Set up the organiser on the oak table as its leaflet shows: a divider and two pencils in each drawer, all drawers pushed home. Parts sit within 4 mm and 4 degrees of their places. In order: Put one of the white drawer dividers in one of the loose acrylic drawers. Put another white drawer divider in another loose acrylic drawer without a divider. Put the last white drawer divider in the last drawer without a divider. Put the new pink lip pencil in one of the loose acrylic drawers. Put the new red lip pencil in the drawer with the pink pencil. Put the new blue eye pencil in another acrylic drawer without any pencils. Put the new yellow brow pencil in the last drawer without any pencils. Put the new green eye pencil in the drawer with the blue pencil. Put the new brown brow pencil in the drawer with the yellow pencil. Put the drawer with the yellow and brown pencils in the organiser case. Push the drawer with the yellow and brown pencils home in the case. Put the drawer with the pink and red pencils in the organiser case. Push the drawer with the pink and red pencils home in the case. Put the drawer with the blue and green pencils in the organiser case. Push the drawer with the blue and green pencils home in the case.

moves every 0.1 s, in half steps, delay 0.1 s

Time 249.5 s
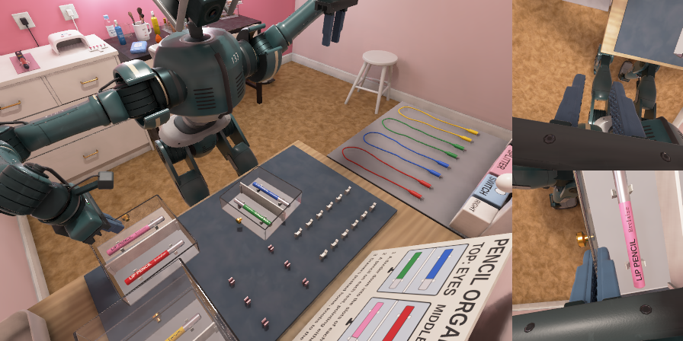C544 R418618331519593531568511428003e355586364 L547561438500600500425500434028e563541503

R477500446
R499500457499500502500
R511500467501502503500
R511500479
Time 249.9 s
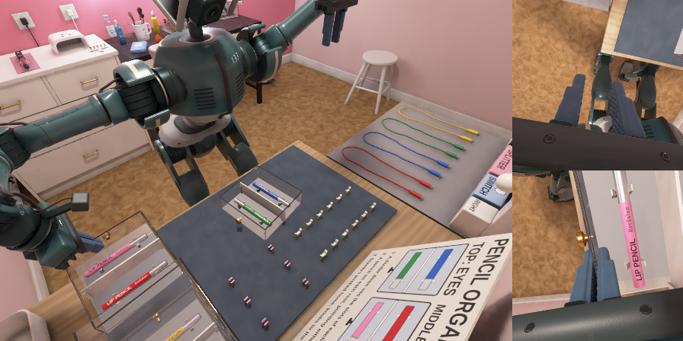C544 R414618320517593532568513428003e357584360 L547561438500600500425500434028e563541503

R506500490
hold
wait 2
R503498499499500497500
R507498497
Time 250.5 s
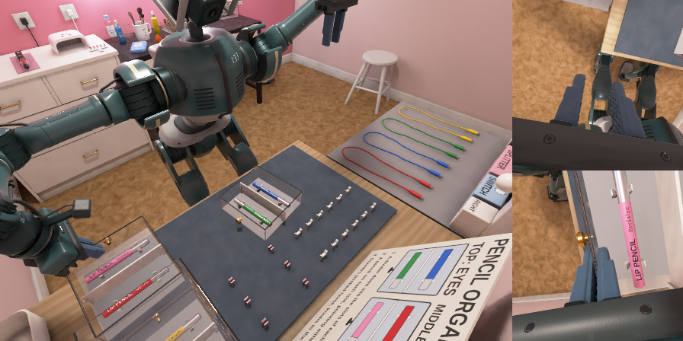C544 R415619318516593532567514427003e360583358 L547561438500600500425500434028e563541503

R509498494
R507496493
R506496494
R505496496498502499500
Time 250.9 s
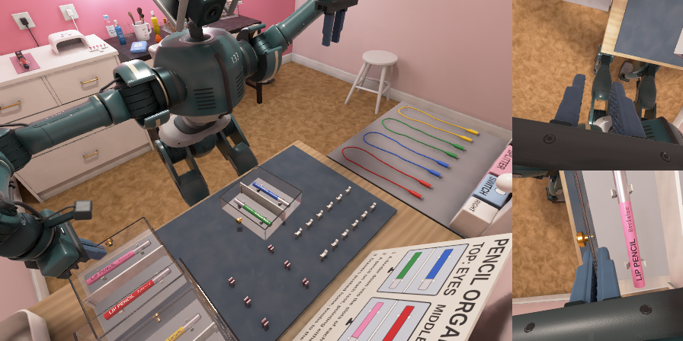C544 R416618317517593532568513427003e361583357 L547561438500600500425500434028e563541503

R507496497498504499500
R506494499499504497500
R506494499
R506496494
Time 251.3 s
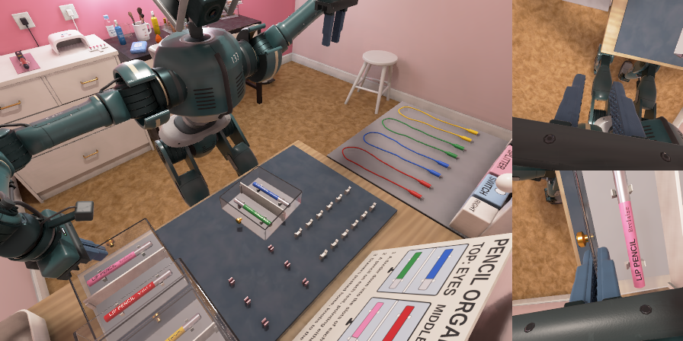C544 R417618317518593532566513426003e361583357 L547561438500600500425500434028e563541503

R507498493
R508500491
R507502493496500495500
hold
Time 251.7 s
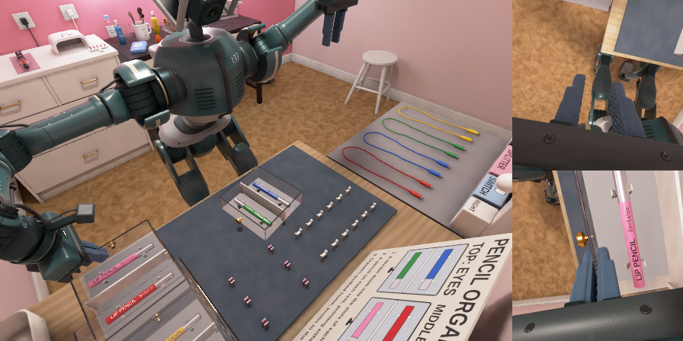C544 R418618316517593532566513426003e363582355 L547561438500600500425500434028e563541503

hold
hold
R506504494496500495500
R511510486491500492500
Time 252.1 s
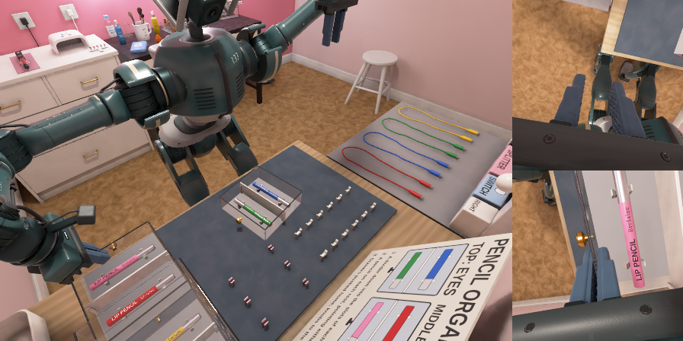C544 R419618315518593531566512426003e363582355 L547561438500600500425500434028e563541503

R518516478489500491500
R523516474489502491500
R527514468491500492500
R531512462493500493500
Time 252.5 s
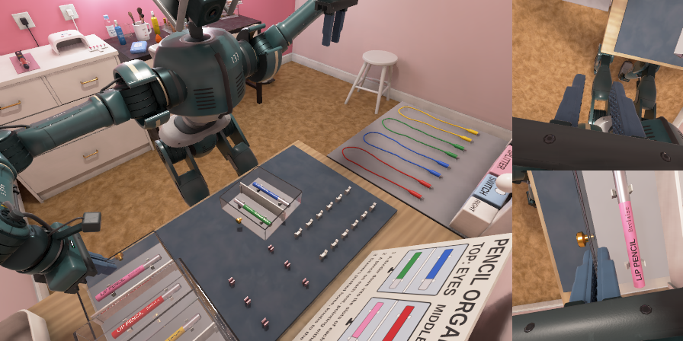C544 R423622310524594525566503425003e363583355 L547561438500600500425500434028e563541503

R536508461494500494500
R537502459
R531500465
R522500476
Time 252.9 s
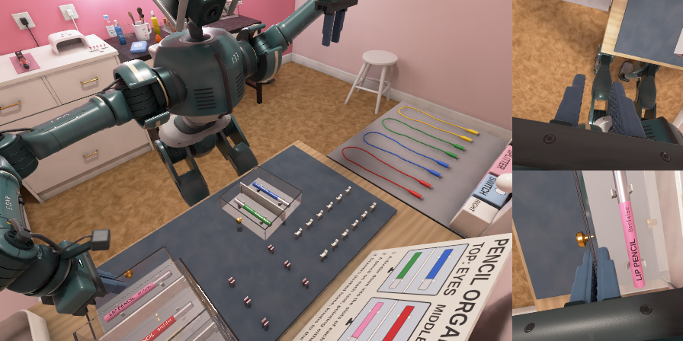C544 R431624302526594522566499425003e370581350 L547561438500600500425500434028e563541503

R510500487
hold
hold
hold
R500500500500500500515
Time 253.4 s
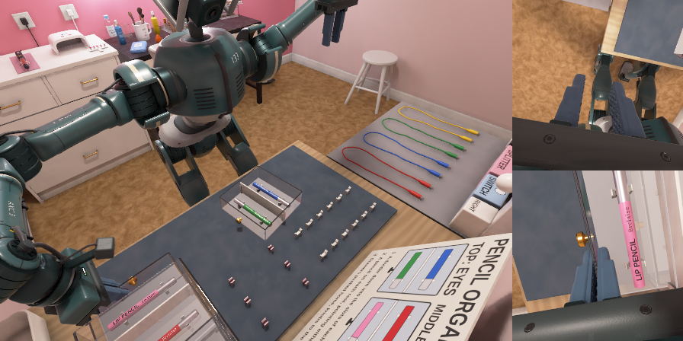C544 R433624299526594522566499425003e374581347 L547561438500600500425500434028e563541503

R500498500500500500511
hold
R500500500
hold
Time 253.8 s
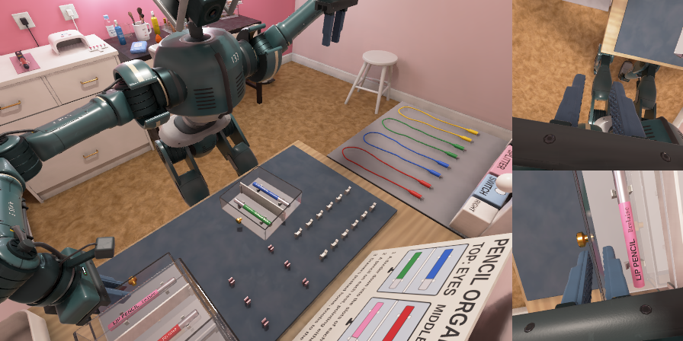C544 R433624299526594522566499425014e374581347 L547561438500600500425500434028e563541503

hold
R500490500
R500474500
R499458502
R501452503498502499500
R496460510493504493500
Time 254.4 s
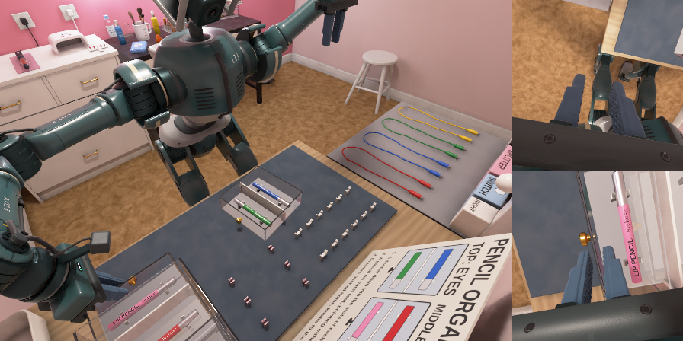C544 R433619300526594522566499425014e374580347 L547561438500600500425500434028e563541503

R494478520483508485500
R492492528477510481500
R490500531474512477500
R492506532473512476500
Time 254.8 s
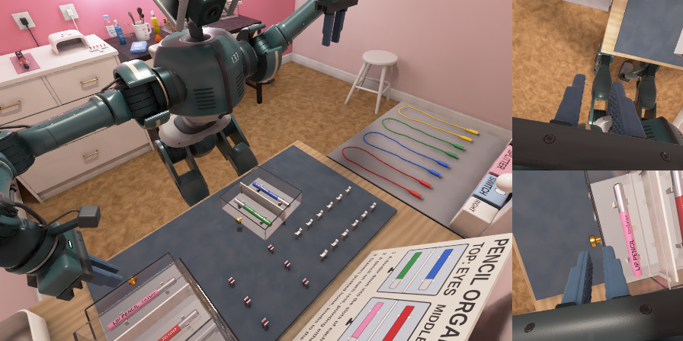C544 R432613303536593510561485423014e365581353 L547561438500600500425500434028e563541503

R493516531473512476500
R497530524474512477500e446528572
R500544514477512476500e457528565
R506546506481510481500
